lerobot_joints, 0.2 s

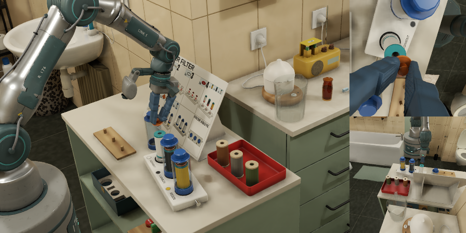R joints -35 41 94 5 60 -75, 452 325 976, -25 -8 -96, -92 -29 26, 14. Torso joints 245. Base. Camera 394 -1164 1838, 7 86 -50, 99 -14 -10
{"j1.pos": -35.5, "j2.pos": 40.8, "j3.pos": 93.6, "j4.pos": 5.5, "j5.pos": 60.0, "j6.pos": -75.4, "grip.pos": 15, "t1.pos": 244.7, "forward.pos": 0.0, "left.pos": 0.0, "turn_left.pos": 0.0}

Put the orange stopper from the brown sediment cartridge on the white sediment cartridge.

{"j1.pos": -35.4, "j2.pos": 42.7, "j3.pos": 94.0, "j4.pos": 5.5, "j5.pos": 57.3, "j6.pos": -75.6, "grip.pos": 0, "t1.pos": 244.6, "forward.pos": 0.0, "left.pos": 0.0, "turn_left.pos": 0.0}
